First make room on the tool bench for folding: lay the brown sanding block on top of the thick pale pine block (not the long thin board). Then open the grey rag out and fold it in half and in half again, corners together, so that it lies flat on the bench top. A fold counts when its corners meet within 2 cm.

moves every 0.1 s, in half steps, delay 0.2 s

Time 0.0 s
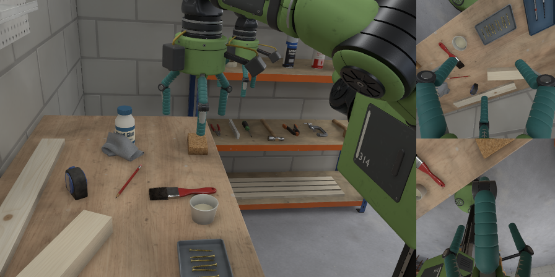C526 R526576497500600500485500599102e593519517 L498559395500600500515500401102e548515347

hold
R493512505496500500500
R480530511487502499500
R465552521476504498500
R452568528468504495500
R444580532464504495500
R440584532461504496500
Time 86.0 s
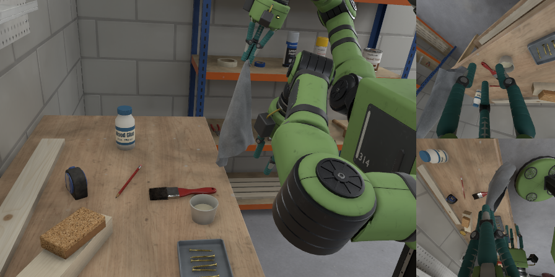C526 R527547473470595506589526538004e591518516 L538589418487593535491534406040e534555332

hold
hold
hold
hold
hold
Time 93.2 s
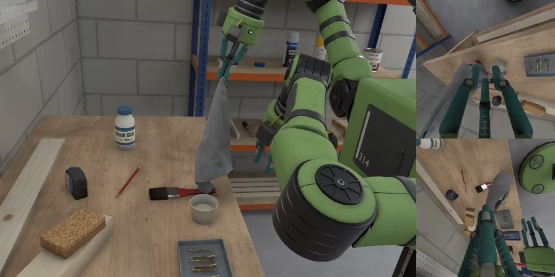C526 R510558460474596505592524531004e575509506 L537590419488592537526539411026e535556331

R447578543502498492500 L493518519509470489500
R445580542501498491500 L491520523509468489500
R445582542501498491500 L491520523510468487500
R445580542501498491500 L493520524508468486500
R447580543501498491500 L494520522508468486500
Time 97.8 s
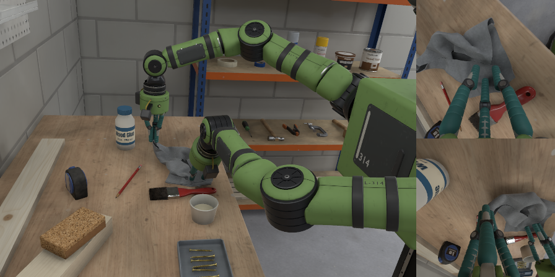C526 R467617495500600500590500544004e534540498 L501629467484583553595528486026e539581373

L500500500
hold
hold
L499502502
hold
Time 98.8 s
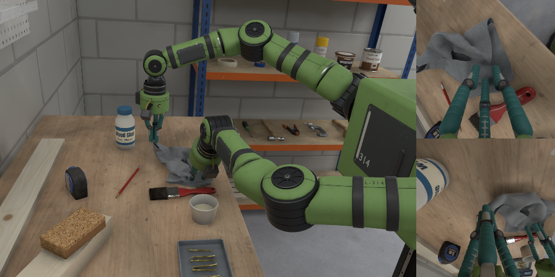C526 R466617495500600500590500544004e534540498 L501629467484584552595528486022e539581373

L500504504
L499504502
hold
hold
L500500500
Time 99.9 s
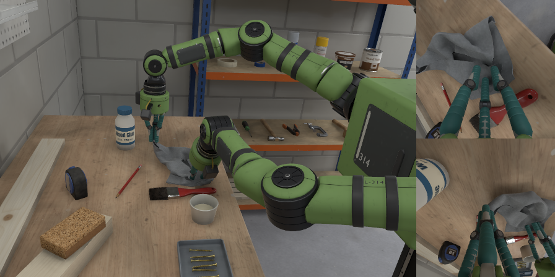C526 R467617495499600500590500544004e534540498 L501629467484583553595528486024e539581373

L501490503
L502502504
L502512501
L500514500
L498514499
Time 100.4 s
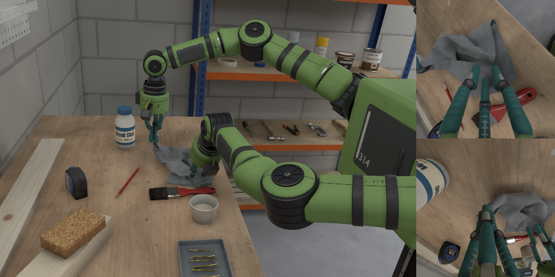C526 R467617495500600500590500544004e534540498 L501628468483583553595528486025e539581373

L498512499
L500510500
hold
hold
hold
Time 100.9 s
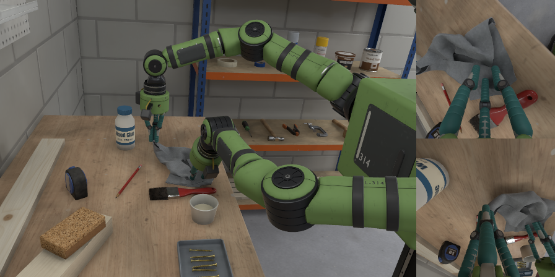C526 R467617495499600500590500544004e534540498 L501629468483583554595528486025e539581373

hold
hold
L500510500
hold
hold
L499510502
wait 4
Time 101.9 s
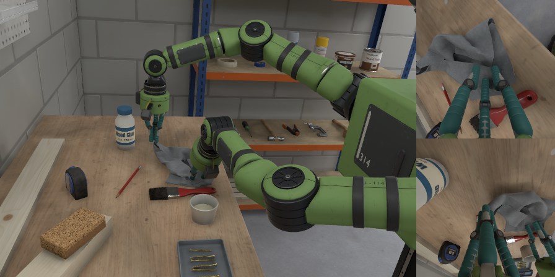C526 R467617495499600500590500544004e534540498 L501629468483583554595528486024e539581374

L499512502498500499490
L499512502498500499490
L498510499498500499490
L498508499500500500493
L497508501500500500493
L499506502500500500495
L499506502
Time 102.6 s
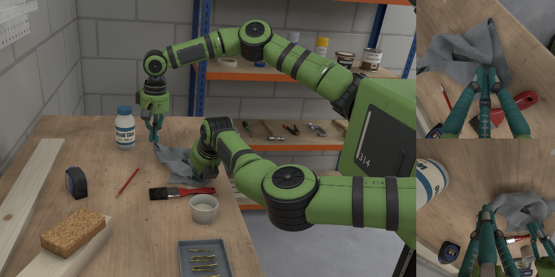C526 R467617495500600500590500544004e534540498 L501630468484583554595528486005e540582374

hold
L501508503
L499508502
hold
L499508502e499494502
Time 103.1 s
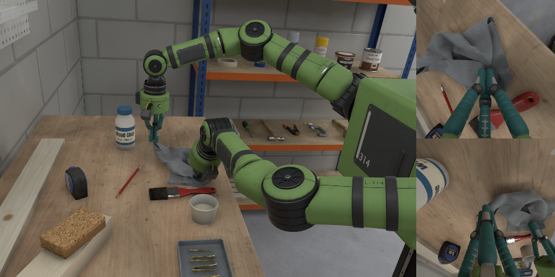C526 R467617495499600500590500544004e534540498 L501630468484583554595528486002e540582374

hold
hold
L499510502
hold
hold
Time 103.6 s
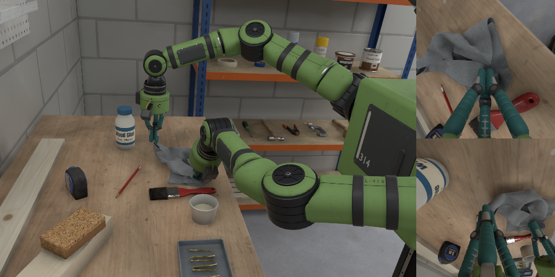C526 R467617495499600500590500544004e534540498 L501630468484583554595528486002e539581374

hold
hold
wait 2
L498494499
L499480497
L500468496
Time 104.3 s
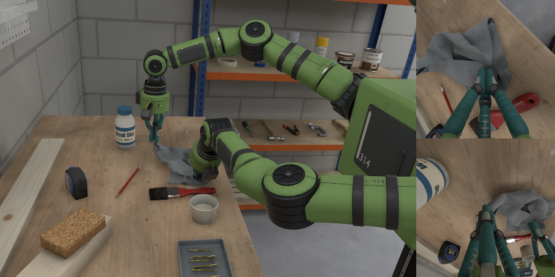C526 R467617495499600500590500544004e534540498 L501630468483583554595528486002e539581374

L502464497
L502474497
hold
hold
hold
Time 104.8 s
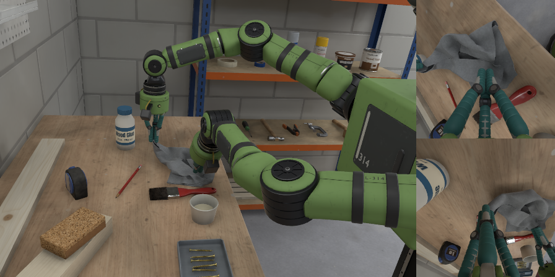C526 R467617495500600500590500544004e534540498 L501624467484583553595528486002e538578373

L495502501503504502533
L492504502508508502500
L492510502
L496514502
L499516502
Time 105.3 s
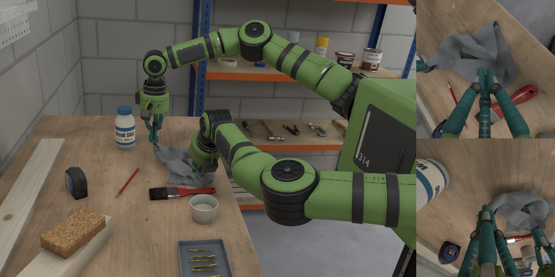C526 R467617495499600500590500544004e534540498 L500625468485581556594529484025e538579372

L502516501
L500516500
L500516500
L500516500
L500514500
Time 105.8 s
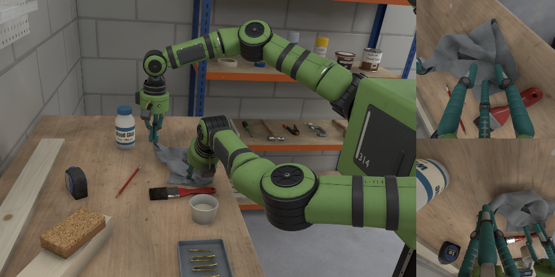C526 R467617495500600500590500544004e534540498 L500628468485581557594529483035e539581373

hold
hold
hold
L498514499498500499490
L498512499498500499490
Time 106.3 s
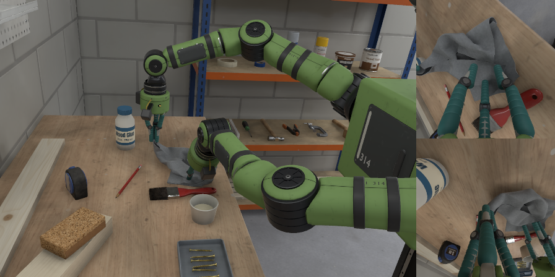C526 R467617495499600500590500544004e534540498 L500629468485581557594530483035e539581373

L498512499498500499490
L500508500500500500490
L500510500500500500490
L499506502500500500493
L500506500498500499493
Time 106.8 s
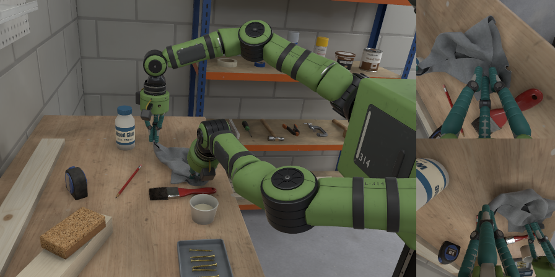C526 R467617495500600500590500544004e534541498 L500629468485581557594530483014e539582372

L499504502
L499504502
hold
L499506502
hold
hold
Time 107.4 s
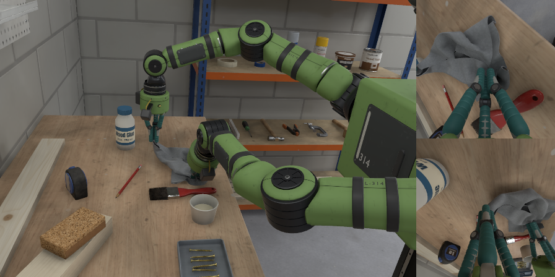C526 R467617495499600500590500544004e534540498 L500630468485581557594530483005e539582373

L499506502
hold
L499508502
L499508502
hold
hold
hold
hold
hold
L499508502
hold
hold
hold
hold
hold
hold
hold
hold
hold
hold
hold
hold
L499510502
hold
L499508502
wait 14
L506484497499502502500
L513460494498508503500
L522438490497514510500
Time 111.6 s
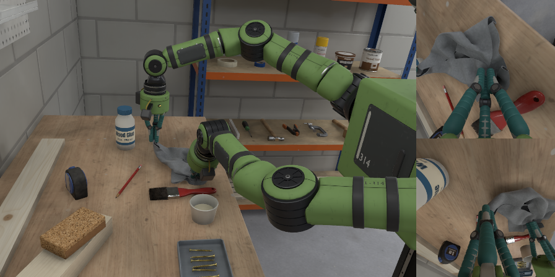C526 R467617495499600500590500544004e534540498 L500630468485581557594530483005e539581373

L530430488497518512500
L535436488496518514500
L531448490496518511500
L519468495
hold
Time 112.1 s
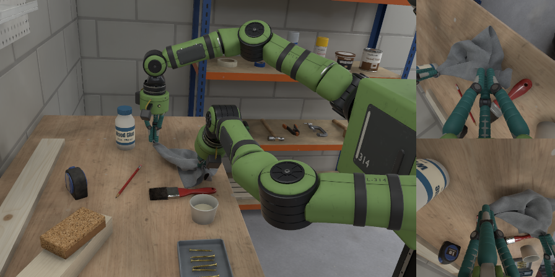C526 R467617495500600500590500544004e534540498 L507616466484581557588538471005e536574367

hold
hold
hold
hold
hold
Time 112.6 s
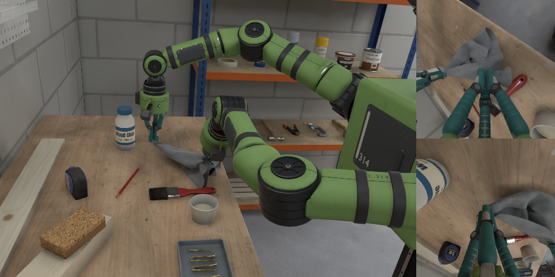C526 R466617495500600500590500544004e534540498 L507614466485581556587538468005e535573366

hold
hold
hold
L491520495500494496500
L480540491499488490500
L474558489498484487500
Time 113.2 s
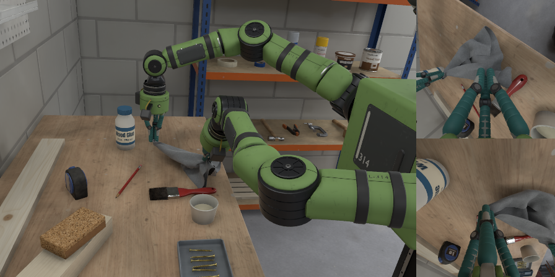C526 R466617495500600500590500544004e534540498 L507614466485581556587538469005e535574366

L473562491498484487500
L480558495497486489500
L485548498498488492500
L493528500
hold
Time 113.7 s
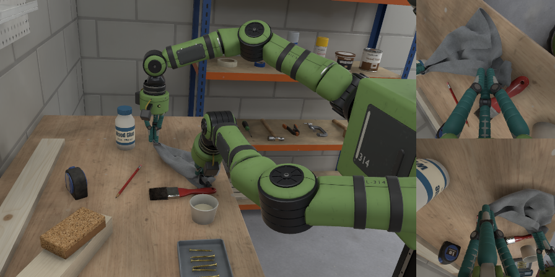C526 R466617495500600500590500544004e534540498 L502626464487583554593529478005e537579369

hold
hold
hold
L500502500500500500523
hold
hold
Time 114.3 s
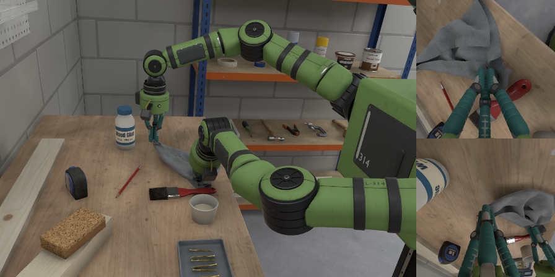C526 R466617495500600500590500544004e534540498 L502629464486584553594528480006e538580369

hold
hold
hold
L501500498
L503488495497500501500
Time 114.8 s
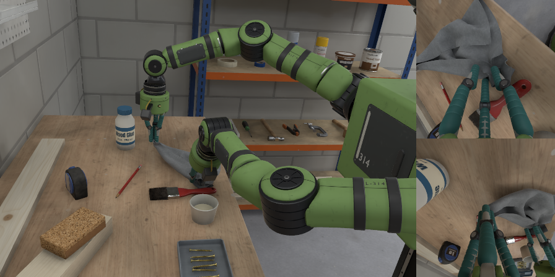C526 R467617495500600500590500544004e534540498 L502629464486583553594528480027e538580369

L507472492496500500500
L509460492
L509458492497500498500
L507472495
hold
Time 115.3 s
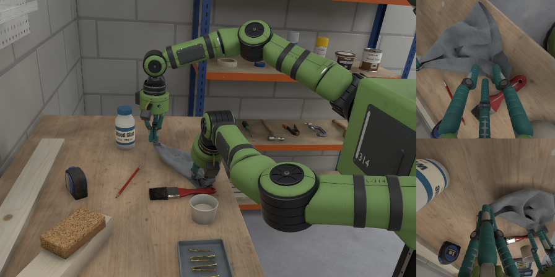C526 R466617495500600500590500544004e534540498 L503623462486585551594527480028e536576368

L502498501
hold
hold
L505498515507496504497
L511496529515494506500
L518496545526492508500
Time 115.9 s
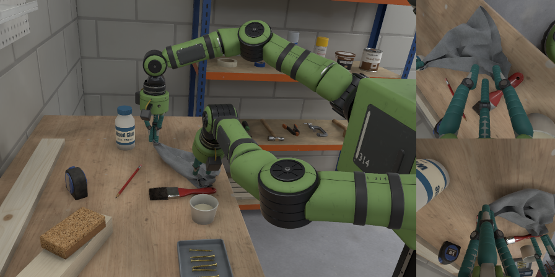C526 R466617495500600500590500544004e534540498 L504621462487585551594527480028e536575368

L521494556532490509500
L524494562535488511500
L525494565535488511500
L522508559530490508500
L515524550522494506500
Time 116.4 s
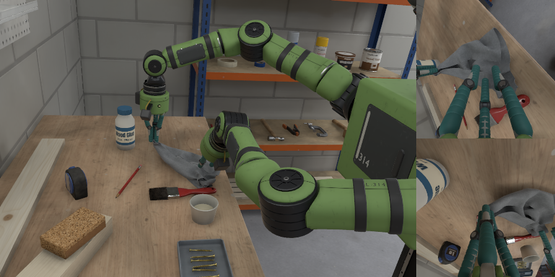C526 R466617495500600500590500544004e534540498 L508620473477571566593536494025e538582368

L505538535512496503500
L499542522
L498534511
L498526503
L499516502
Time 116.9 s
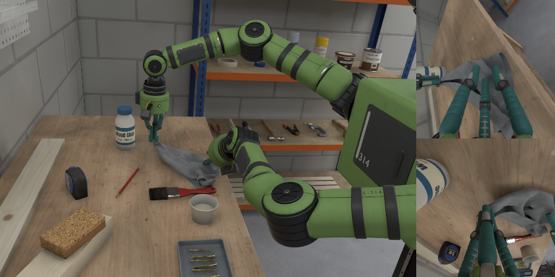C526 R466617495500600500590500544004e534540498 L510626483472562574592539502025e542589372

L500514500
hold
hold
hold
L500510500498500499490
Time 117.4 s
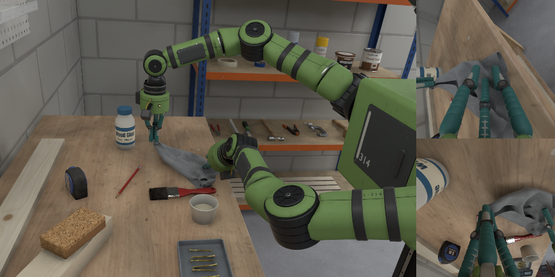C526 R467617495499600500590500544004e534540498 L510629483471561574592540502025e542590373

L500510500498500499490
L498510499498500499490
L500504500498500499493
L500506500498500499493
L502502501500500500495
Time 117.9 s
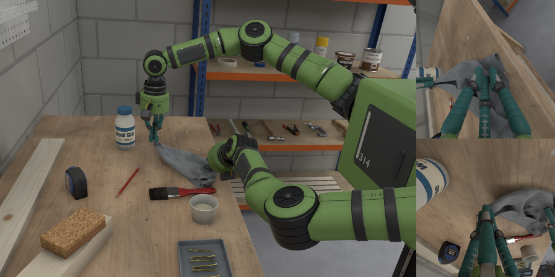C526 R467617495500600500590500544004e534541498 L510629483471561574592540502010e542590373

L500502500
hold
L499502502
hold
L498504503
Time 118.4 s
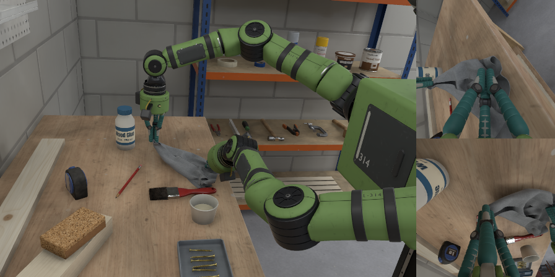C526 R467617495500600500590500544004e534540498 L510630483471561574591540502004e542590373

hold
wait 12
L499484497495502497500
L501464494491504495500
L501442487490506497500
L502434480488510500500
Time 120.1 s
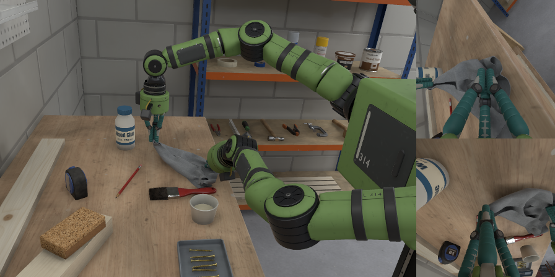C526 R467617495500600500590500544004e534541498 L510629483472562573592540501004e542588373

L502432473488512505500
L503436474488514505500
L501446478490512506500
L503458483491510504500
L503474490
